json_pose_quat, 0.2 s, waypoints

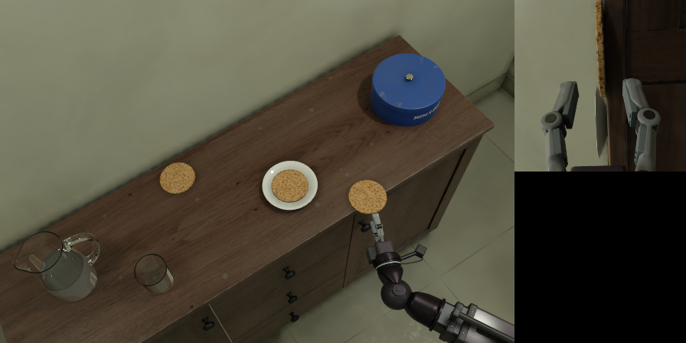R 665 160 4, 93 -38 0, 0 0 -100, 35. Camera 275 620 1286, 46 -19 -86, -52 -85 -9
{"arm": {"position": [0.665, 0.160, 0.004], "rotation": [0.395, -0.393, 0.588, -0.586], "gripper": 0.035}}

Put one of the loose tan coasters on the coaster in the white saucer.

{"arm": {"position": [0.671, 0.157, 0.004]}}
